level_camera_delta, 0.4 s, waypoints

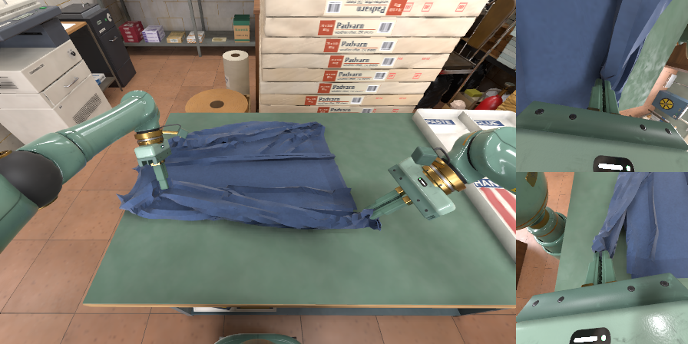R 248 402 225, -67 74 -12, -23 -5 97, 3. L -268 487 362, 15 84 -51, 6 -53 -85, 2. Base. Head 0 50. Camera 1343, 0 77 64, 100 0 0

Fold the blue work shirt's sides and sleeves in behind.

R506498543486526504499 L500500500500500500499 B500500500
